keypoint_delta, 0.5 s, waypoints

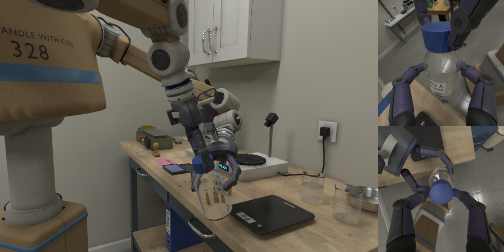R 32 161 558, 31 94 16, 23 9 -97, 39, tips 0 -27 145, 0 28 146. L 54 225 569, -27 51 -82, -88 21 42, 61, tips 0 41 146, 0 -37 146. Camera 380, 0 15 99, 100 -1 0

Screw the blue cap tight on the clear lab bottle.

R501501500543490470454509529t500528489i500459481 L463509511581482452564477507t500470492i500544484
